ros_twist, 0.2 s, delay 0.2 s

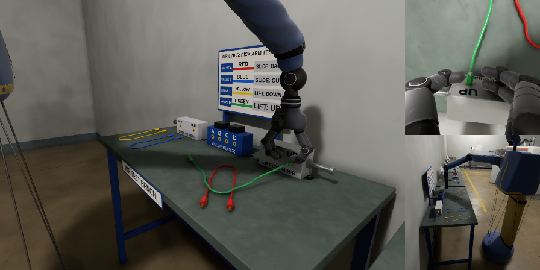R 855 -640 66, 0 0 -100, -6 100 0, 32, tips 0 -27 159, 15 26 160, -15 30 160. Base. Camera 201 -1026 336, 60 76 -25, 79 -62 0

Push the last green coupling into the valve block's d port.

twist: {linear: {x: -0.120, y: 0.217, z: 0.018}, angular: {x: 0.02, y: -0.01, z: 0.92}}
gripper: {position: 0.029}
thumb: {thumb_x: 0.000, thumb_y: 0.000, thumb_z: 0.000}
index: {index_x: 0.000, index_y: 0.000, index_z: 0.000}
middle: {middle_x: 0.000, middle_y: 0.000, middle_z: 0.000}
cmd_vel: {linear: {x: 0.000, y: 0.000}, angular: {z: 0.00}}
